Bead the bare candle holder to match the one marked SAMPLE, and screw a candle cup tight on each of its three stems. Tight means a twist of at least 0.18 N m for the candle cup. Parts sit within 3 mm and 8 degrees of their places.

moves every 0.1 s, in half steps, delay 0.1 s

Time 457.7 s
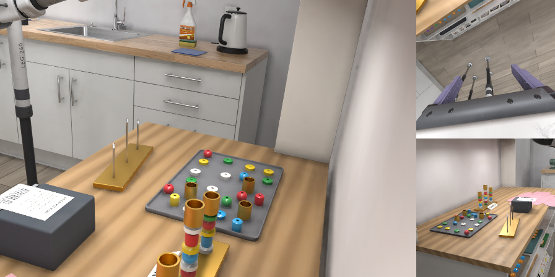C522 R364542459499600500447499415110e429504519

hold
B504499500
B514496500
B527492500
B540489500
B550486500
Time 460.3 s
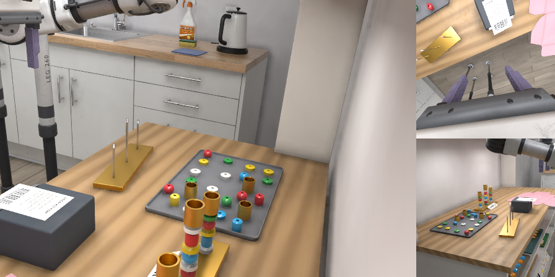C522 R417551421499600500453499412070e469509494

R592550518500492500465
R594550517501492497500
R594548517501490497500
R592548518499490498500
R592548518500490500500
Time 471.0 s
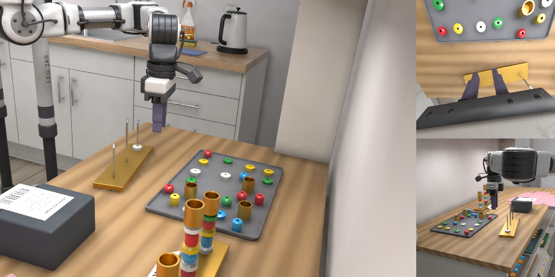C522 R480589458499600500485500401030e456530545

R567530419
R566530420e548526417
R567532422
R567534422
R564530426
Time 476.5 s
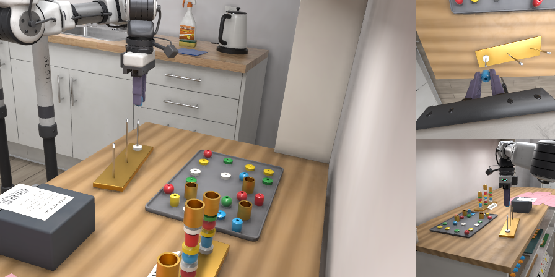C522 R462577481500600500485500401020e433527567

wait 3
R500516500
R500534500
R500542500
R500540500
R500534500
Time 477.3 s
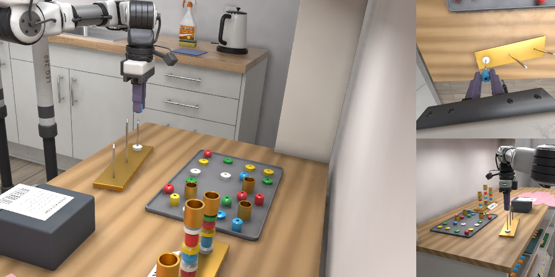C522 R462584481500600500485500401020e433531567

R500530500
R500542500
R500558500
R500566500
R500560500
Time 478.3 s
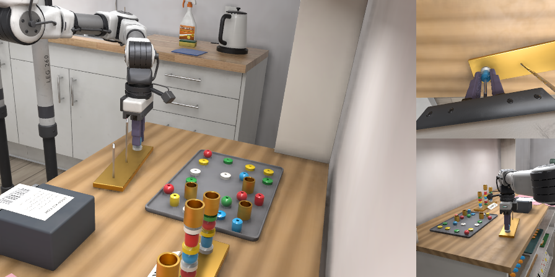C522 R462606481500600500485500401020e433541567

hold
R500500500500500500514
R500500500500500500510
hold
hold
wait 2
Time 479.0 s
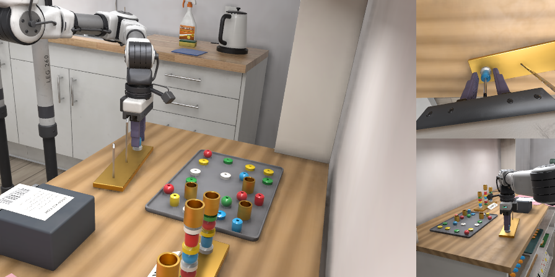C522 R462606481500600500485500401030e433541567

R500490500
R500474500e500492500
R500450500e500484500
R500424500
R508416498
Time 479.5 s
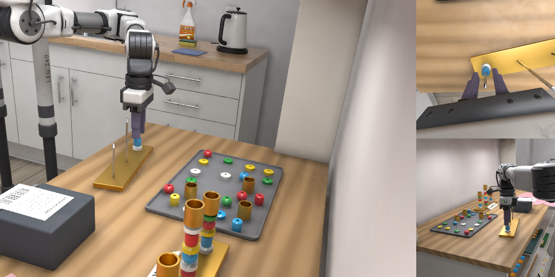C522 R462595481500600500485500401030e433536568

R519426497
R545454491501500502505
R576488485
R597518481
R600538479
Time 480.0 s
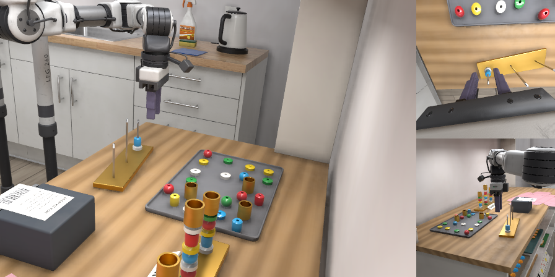C522 R477586478499600500485500401035e441531561

R599548480499500498500
R597554481
R589550483
R575544486e533526461
R556532490e523524471
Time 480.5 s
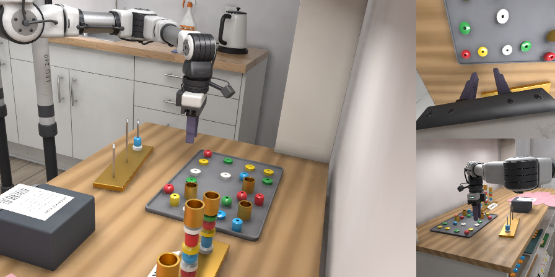C522 R501599473499600500485500401035e453537550

R537522493
R521512497
R509506500
hold
hold
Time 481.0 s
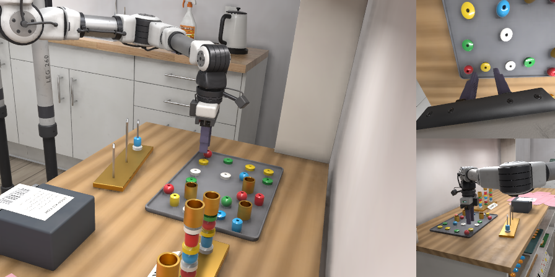C522 R506602472500600500485500401035e455539547

R500500500
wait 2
R502514499
R503528501
R503538501
R500538500
R499532498
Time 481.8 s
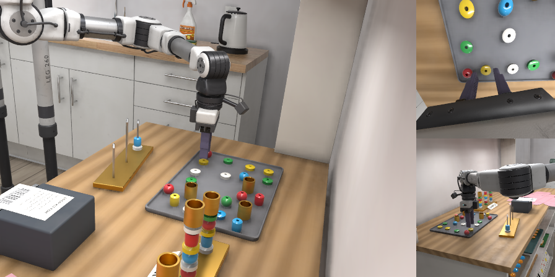C522 R507608472500600500485500401035e455543547

R500520500
R500510500
hold
hold
R500500500500500500486
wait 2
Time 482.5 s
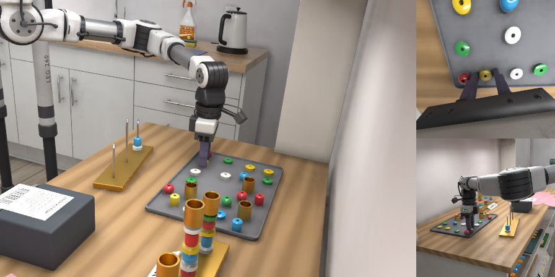C522 R506612472500600500485500401035e455544546

hold
hold
hold
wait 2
R500486500
R498470501
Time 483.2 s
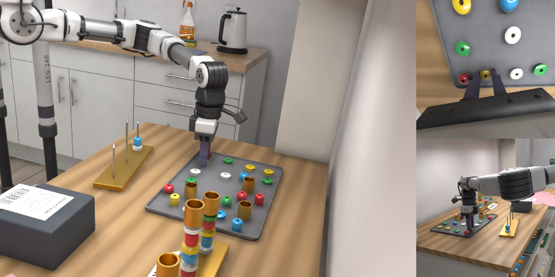C522 R506612472500600500485500401025e455543546

R492448502
R480434504
R455432509
R432440513
R417450516e462484544
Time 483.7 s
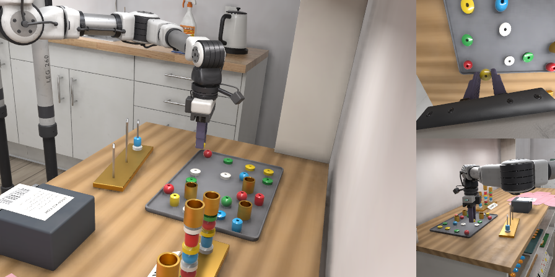C522 R499597474500600500485500401025e451535552

R411454517
R409458518
R409458518
R416460517
R424466515
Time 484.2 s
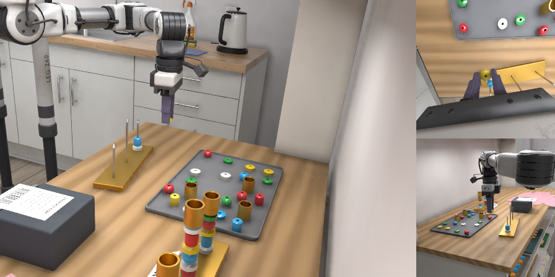C522 R476584479501600500485500401025e439530563

R438472512
R450478509
R467484507
R480490504
hold
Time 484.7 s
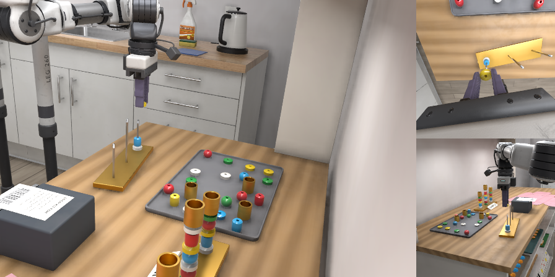C522 R462578481500600500485500401025e433527567

R497498499
hold
R500500500
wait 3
R498514501
R498530501
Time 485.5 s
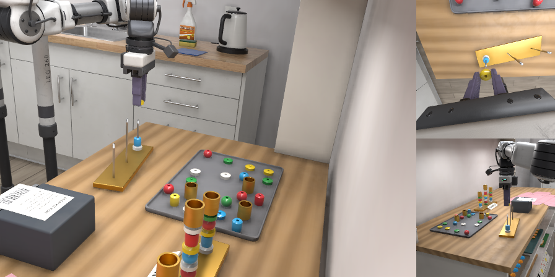C522 R462578481500600500485500401025e433528567

R500540500
R500540500
R500534500
R500526500
R500530500
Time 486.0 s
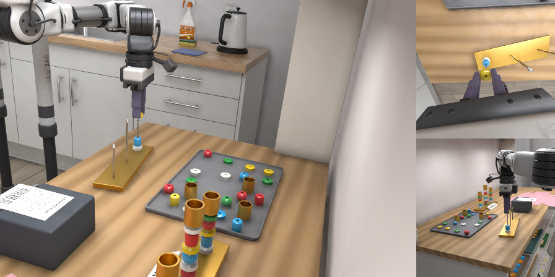C522 R461588482500600500485500401025e433532568

R500538500
R500544500
R500544500
R500536500
R500524500
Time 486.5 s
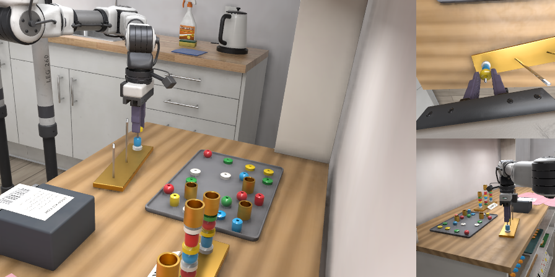C522 R461598481500600500485500401025e433537568

hold
hold
R500500500
hold
R500500500500500500515
R500500500500500500510
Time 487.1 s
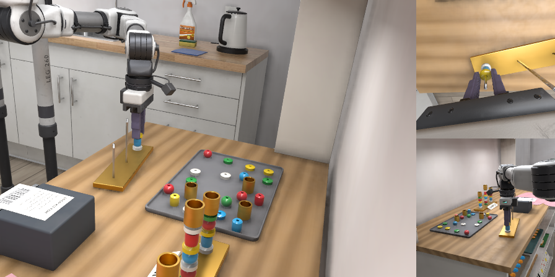C522 R462600481500600500485500401025e433538568

hold
hold
R500496500
R500484500
R500466500e500494500
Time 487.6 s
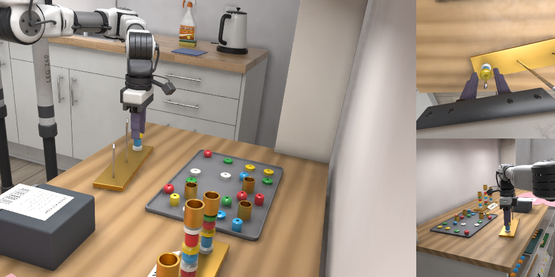C522 R462599481500600500485500401035e433537568

R499440498e503480501
R503420494
R516416471500502500500
R529428445500504500503
R542452422500506500500
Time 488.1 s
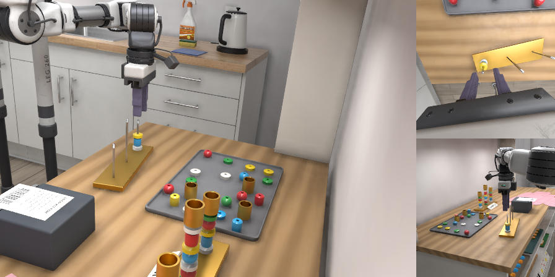C522 R465580475500600500484500401035e440528562

R546478410500508500500
R547510408500508500500
R547538412500506500495
R543558417500508500500
R542566422499508498500
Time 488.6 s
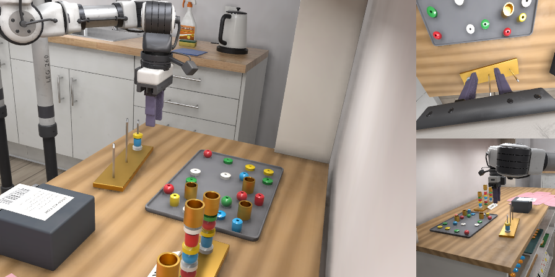C522 R477584452499600501477501403033e459528540

R539566426497508499500
R538564429499508498500
R532556439499508498500
R526546451499508498500
R518532467499506498500
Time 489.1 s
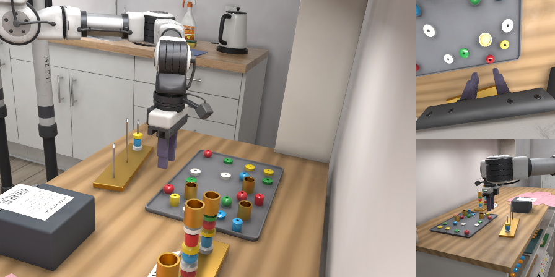C522 R486599434500600500470500405033e468536523

R512520480499504498500
R506510490
hold
hold
hold
hold
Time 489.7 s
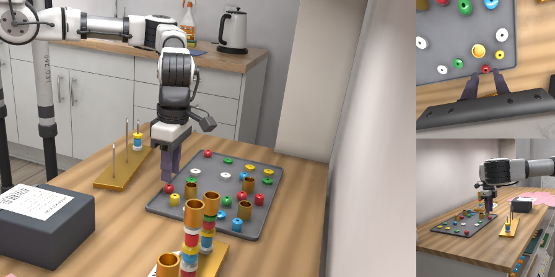C522 R487602431500600500468500405033e469537520

R500512500
R498526501
R498536501
R498538501
R498530501
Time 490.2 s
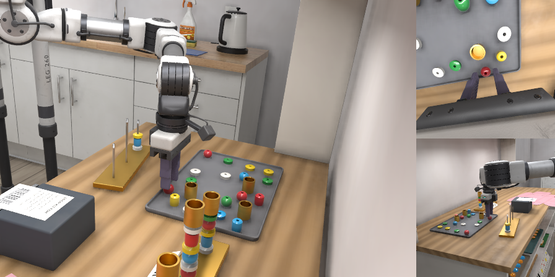C522 R487609432500600500468500405033e469540520

R501518502
R500510500
R500504500
hold
R500500500501502502487
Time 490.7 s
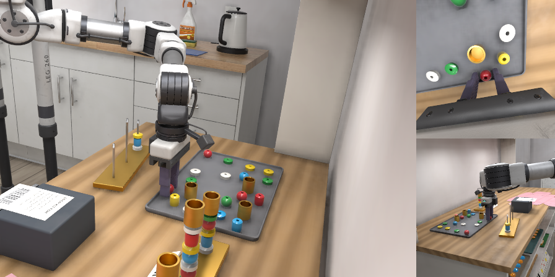C522 R487612432500600500468500405033e469542520

hold
R500500500500500500500
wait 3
R500500500500500500496
hold
hold
R500482500
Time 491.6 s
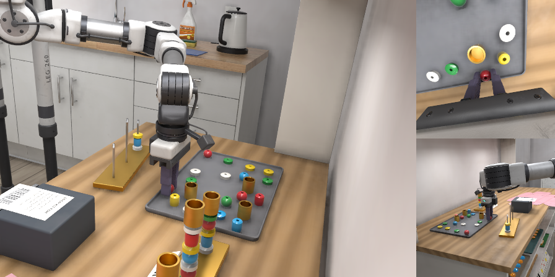C522 R487612432500600500468500405023e469542520

R498462501
R492436514500498500500e495478519
R484418529500496500500e490466535
R474416553500494500500
R464426570501492502500
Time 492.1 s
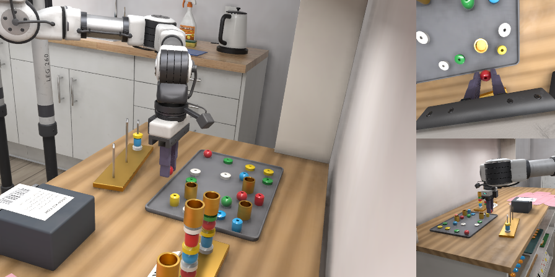C522 R484597436500600500469500405023e466534527

R459430580501492502500
R455436584501492502500
R454442587501492502500
R454450590501492502500
R453470592501492502500
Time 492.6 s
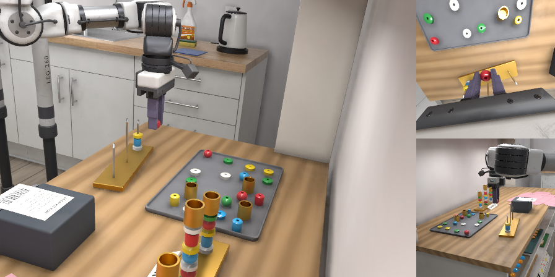C522 R473579458500600500477500403023e452525549

R453490592501492502500
R459502580501492502500
R466506562500492500500
R478508542500494500500
R487506526501496502500
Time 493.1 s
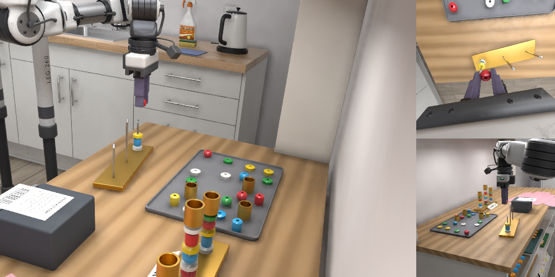C522 R463577479500600500484500401023e435527566

R493502513501498502500
R498500505
hold
hold
hold
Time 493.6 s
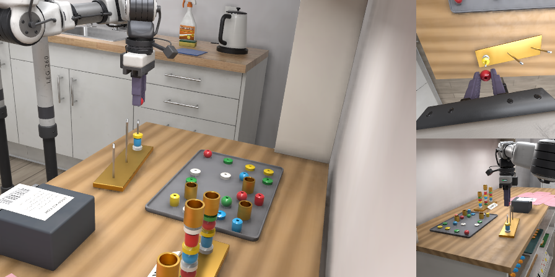C522 R461578481500600500485500401023e433527567

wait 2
R500518500
R500534500
R498542501
R498540501
R500534500
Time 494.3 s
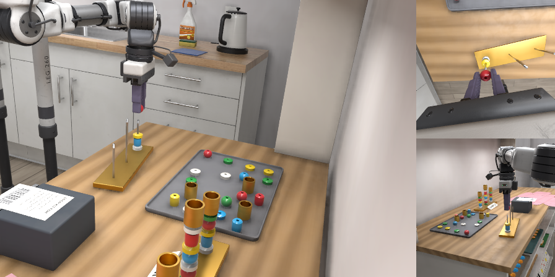C522 R461585482500600500485500401023e433531568

R500528500
R500534500e501524502
R500544500
R500540500
R500526500
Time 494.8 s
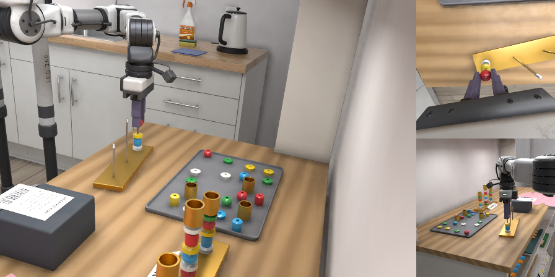C522 R461595481500600500485500401023e433537568

R500512500
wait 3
R500500500500500500514
R500500500500500500510
hold
hold
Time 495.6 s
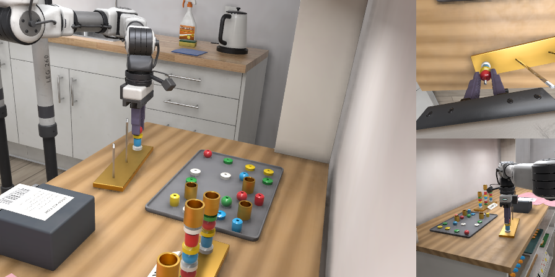C522 R461598481500600500485500401023e433537568

hold
hold
R500490500
R500476500
R502458499
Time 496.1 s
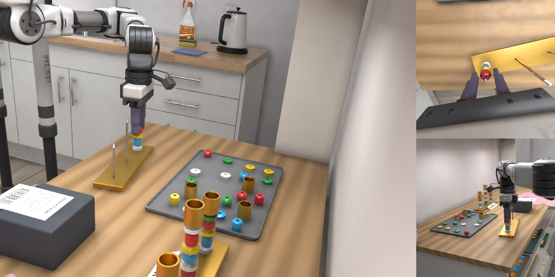C522 R461595481500600500485500401033e433536568

R506440494
R521444479500500500505
R544466460
R561496441
R571520431
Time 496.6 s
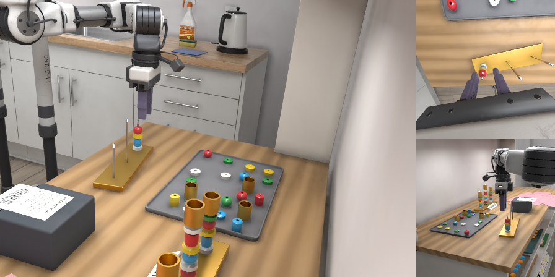C522 R470585473500600500485500401034e443530560

R575534429499498498504e568520433
R575542429499498498497e562528431
R572546433
R571546434
R565542439
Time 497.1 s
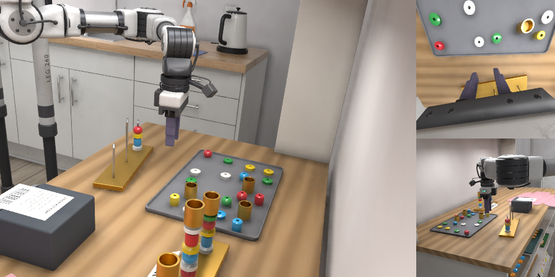C522 R489596455499600500486500401035e459535540

R556536448
R542526461
R527518474
R514510488
R507504496
